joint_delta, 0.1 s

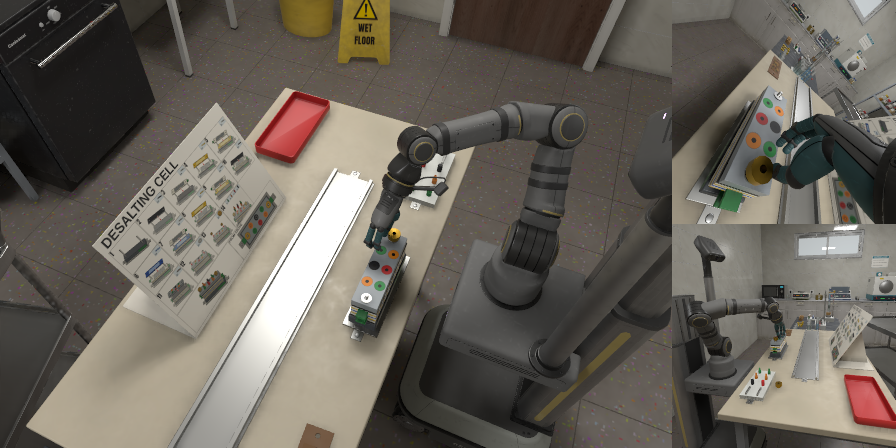R joints -91 -44 -60 118 -15 58 -38, 357 128 116, 0 0 -100, 30 96 0, 22, tips 9 28 102, 20 63 105, 5 63 105. Torso joints 385. Base. Camera 189 754 1033, 24 -54 -80, -92 -40 0

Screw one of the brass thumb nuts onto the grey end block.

R515469513515497527471514t498485502i500500500m500500500 B500500500
